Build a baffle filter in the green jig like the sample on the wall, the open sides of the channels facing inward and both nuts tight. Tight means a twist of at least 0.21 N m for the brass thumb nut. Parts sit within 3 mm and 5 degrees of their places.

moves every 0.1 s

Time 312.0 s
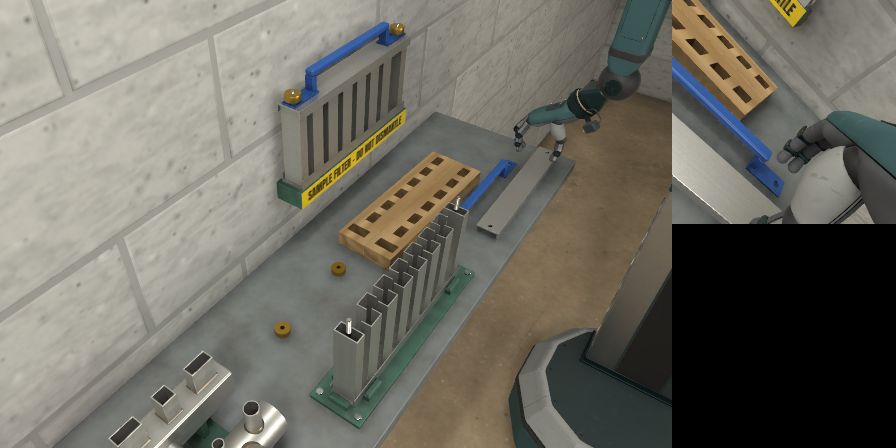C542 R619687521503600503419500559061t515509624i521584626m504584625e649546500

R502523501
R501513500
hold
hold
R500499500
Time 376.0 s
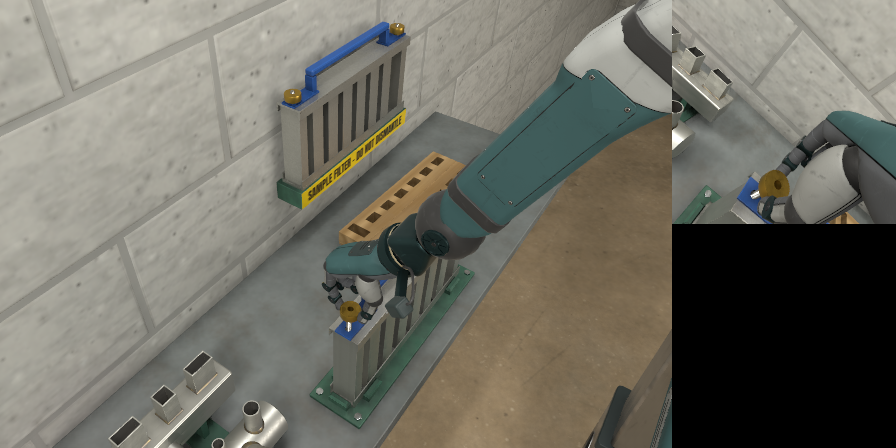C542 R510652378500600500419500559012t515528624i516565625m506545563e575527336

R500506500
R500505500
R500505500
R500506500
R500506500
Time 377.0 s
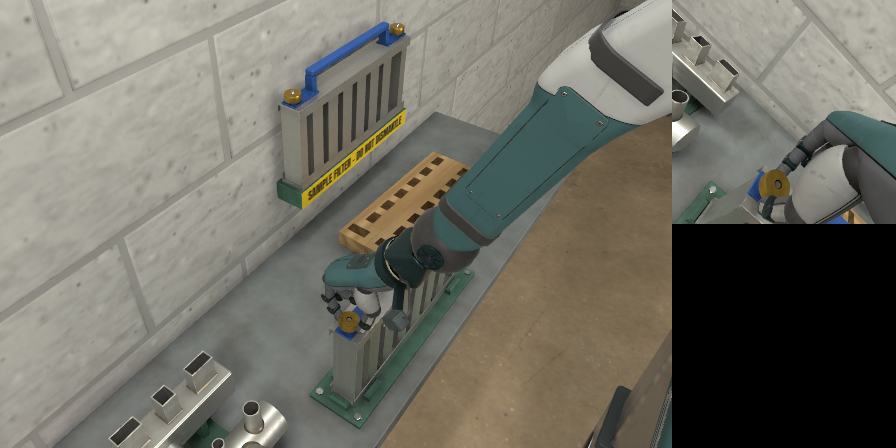C542 R509658378501600500418501558012t515528624i516566625m506545563e571529338

hold
hold
Rt501508498i501492498m500500501
Rt500497500i500504500m500500502
Rt498495500i501505500m500500503
Rt493497500i506503500
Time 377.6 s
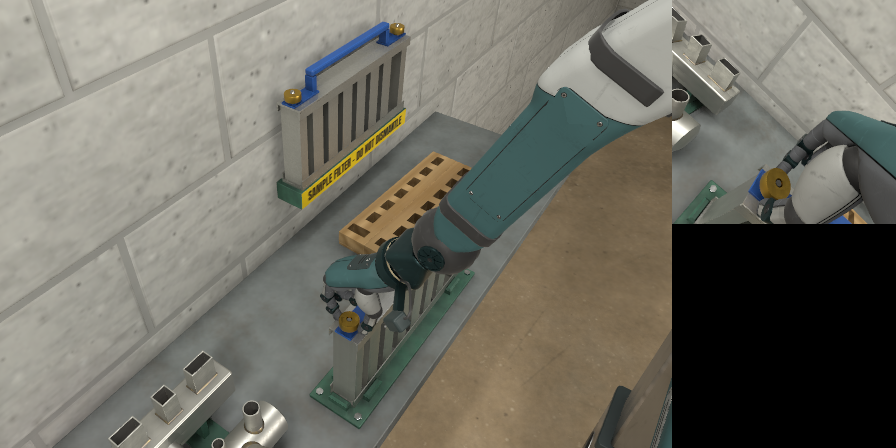C542 R510658378501600500419501558017t515525624i516570625m506545565e571530339

Rt487501500i512498500m500500502
Rt485506500i514493500m500500502
Rt489508500i510492500
Rt498510500i503491499m500500502
Rt507513499i496488497
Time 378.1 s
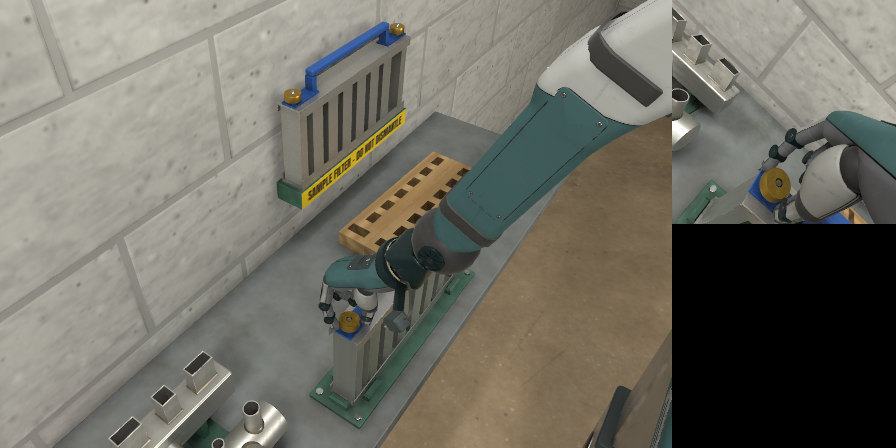C542 R510658378501600500419501558004t500534624i532561625m506544568e571530339

Rt511514498i492486496
Rt512507499i493489496
Ri493489496
Rt512507499i493489496
Rt512508498i493489496m500500501
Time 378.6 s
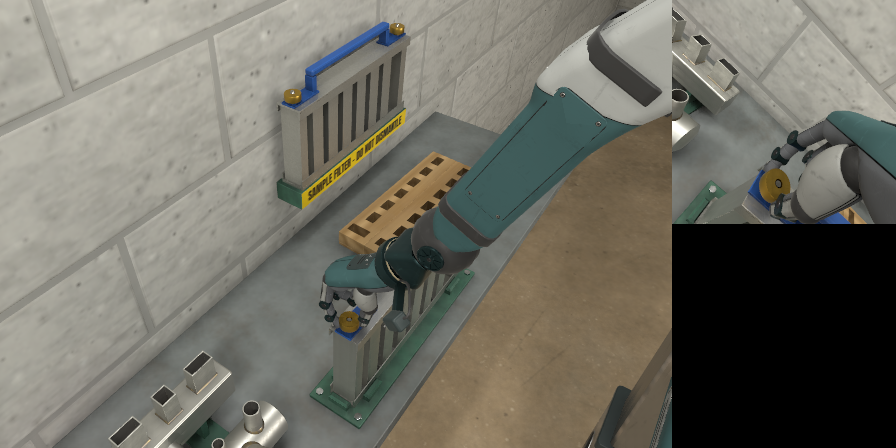C542 R509658378501600500419500558005t504533625i527562626m506545568e571530339

Rt513510497i493489496
Rt513511496i493488495
Rt513512496i493487495
Ri494486495
Rt510515495
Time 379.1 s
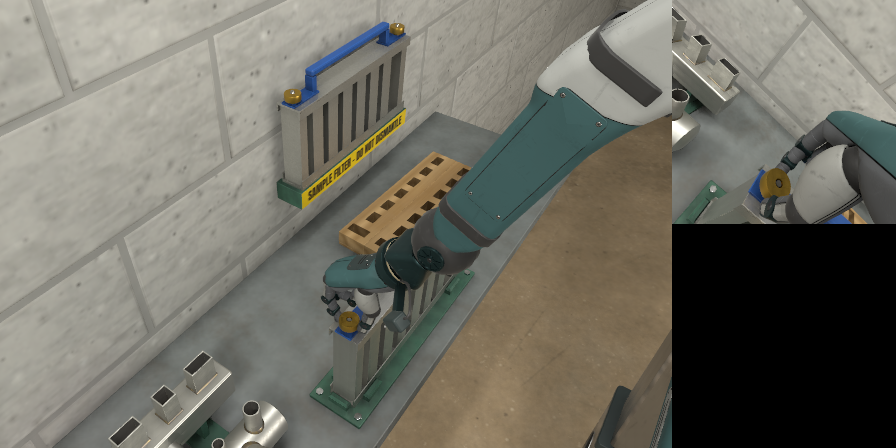C542 R510659378501600500418501558012t514528625i516566625m506545569e571530339

Rt504500500i498500500
Rt502497499i499503500
Rt501496500i499504500
Rt496497499i503502499
R500500500t489500500i510499500
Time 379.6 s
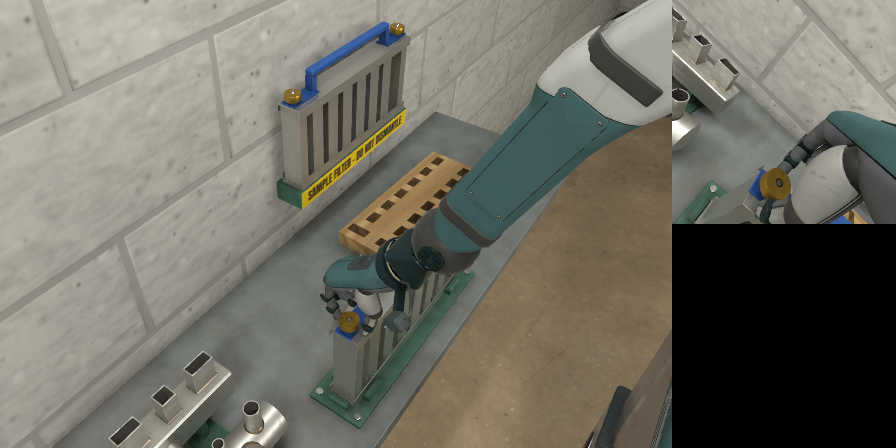C542 R510658378501600500418501558018t514524624i517570625m506545569e571530339

Rt484505500i515495500
Rt485508500i514493500
Rt493509499i507492499
Rt503512499i498489498
Rt510514499i493486497
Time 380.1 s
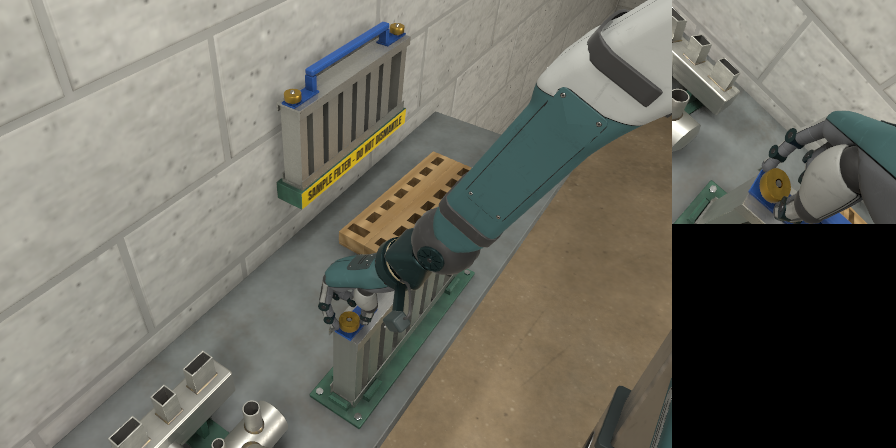C542 R509658378501600500419501558003t500535624i531561625m506545569e571530339

Rt513509500i493488497
Ri493488496
Rt512508499
Rt512509497i492488495
Rt513509497i492488495
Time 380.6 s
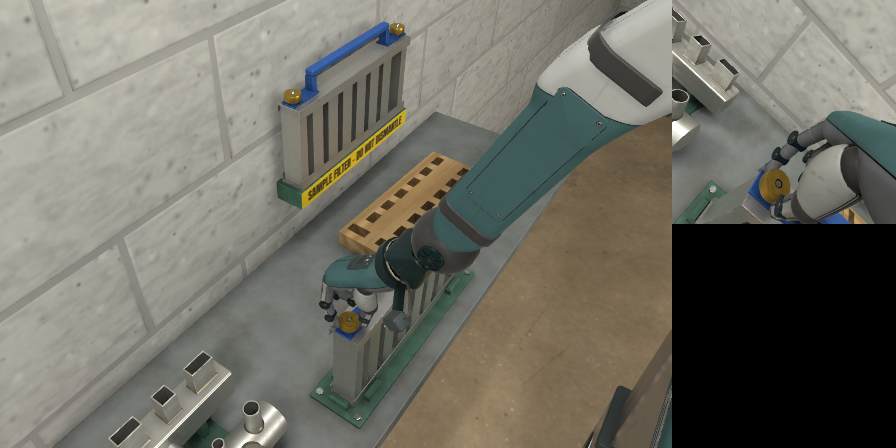C542 R509658378501600500418500558007t504532625i526563626m506545569e571530339

Rt514511496i492488495
Rt513512496i493487495
Rt513513496i495486495
Ri497485495
Rt505499500i497499500
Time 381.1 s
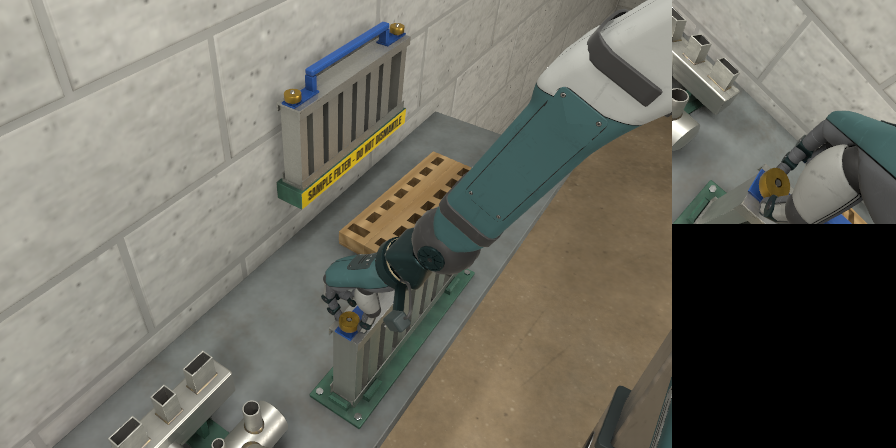C542 R510659378501600500419500558012t514529625i516567625m506545569e571530339

Rt503497500i498502500
Rt503495500i499504500
Rt500496499i501502499
Rt493499499i508500499
Rt485503500i514496500
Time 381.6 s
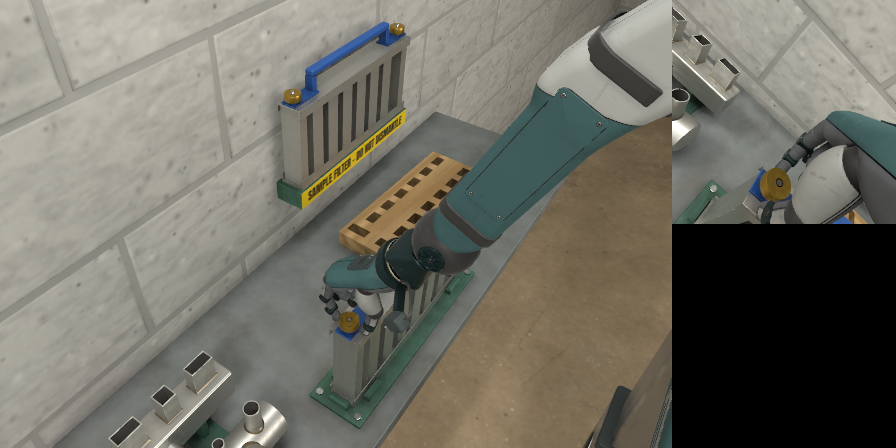C542 R510659378501600500418501558018t512524624i520570625m506545569e571530339

Rt483507500i515493500
Rt489509500i510492500
Rt499511500i501490499
Rt508513499i494487497
Rt511514498i491485495
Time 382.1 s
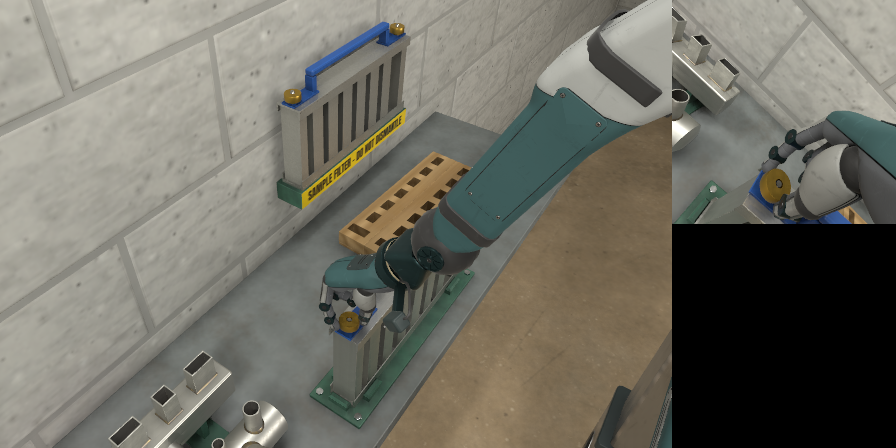C542 R509658378501600500418501558002t501536624i531561625m506545569e571530339

Rt512508499i493488496
Rt512507499i493488496
Rt512508498
Rt512509497i492488495
Rt512510497i492488495
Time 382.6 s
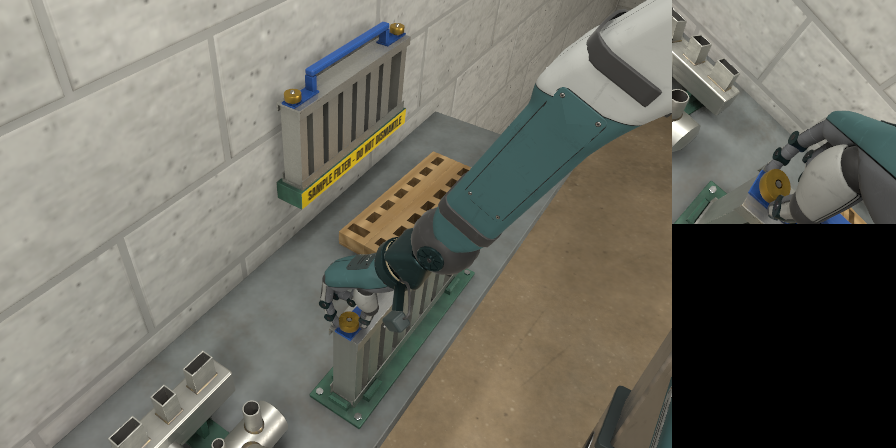C542 R509658378501600500418500558008t506531625i525564626m506545569e571530339

Rt513512496i493487495
R501500500t512513496i494486495
hold
Rt509515495
Rt503499500i498501500
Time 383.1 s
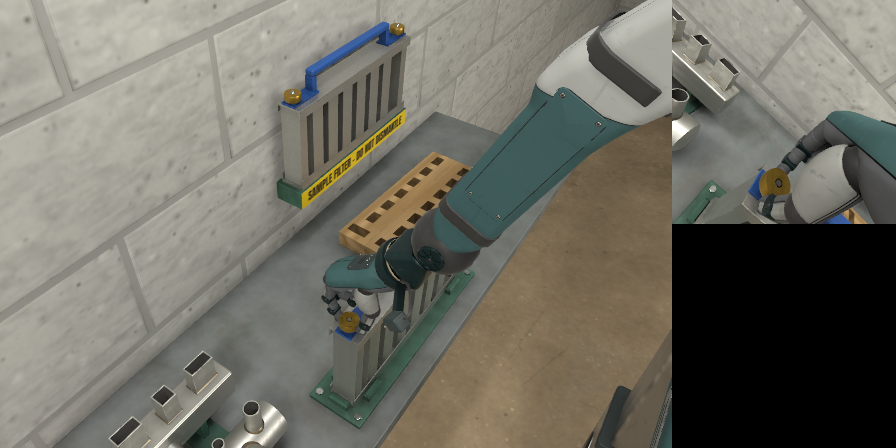C542 R510659378501600500418501558012t516529625i516566625m506545569e571530339

Rt501496500i498504500
Rt500495500
Rt495497499i505502499
Rt488501499i512499499
Rt483506500i515495500
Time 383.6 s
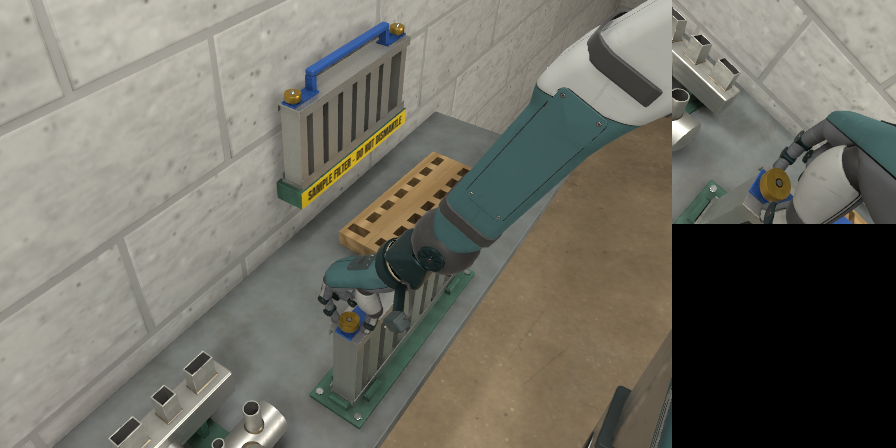C542 R510659378501600500418501558017t508525624i523569625m506545569e571530339

Rt486508500i513493500
Rt495509500i505491500
Rt505512499i497488498
Rt511514498i492486496
Rt512508499
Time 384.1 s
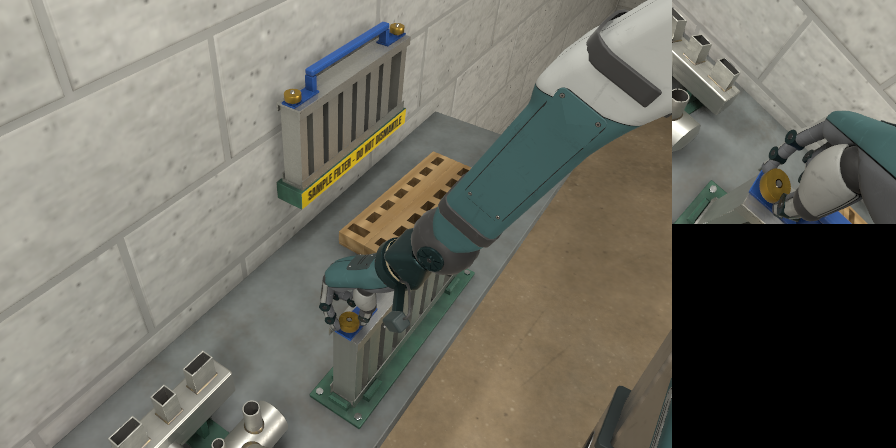C542 R509659378501600500419501558002t502536624i530560625m506545569e571530339

Ri493489496
Rt511507499i493489496
Rt512508498i493489496
Rt512510497i492489495
Rt513511496i492488495
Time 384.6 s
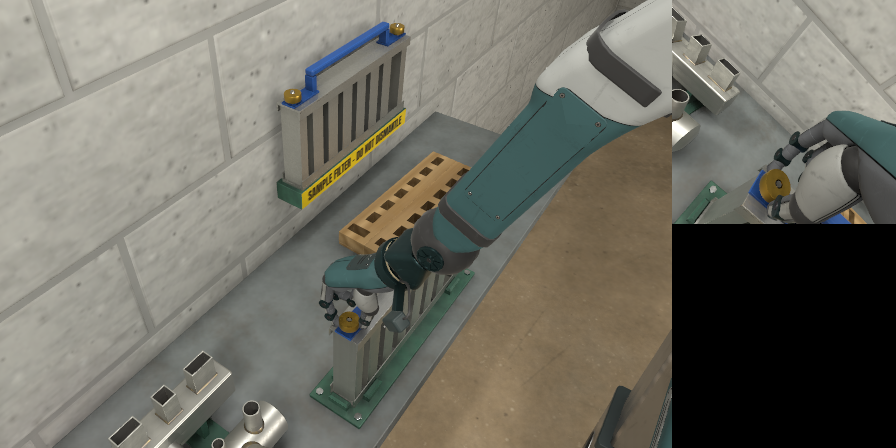C542 R509659378501600500418500558007t506532625i525563626m506545569e571530339

Rt513512496i493487495
Rt511514495i495486495
Rt510515495
Rt504500500i498500500
Rt502497500i499503500
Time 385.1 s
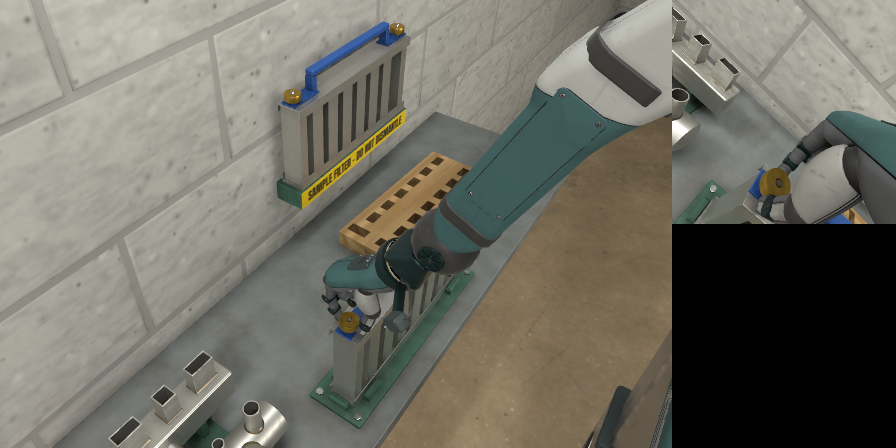C542 R510659378501600500418501558014t517527625i515567626m506545569e571530339

Rt500496500i499504500
R500500500t497497499i502503499
Rt490499500i509500500
Rt485504500i515496500
Rt484508500i515493500
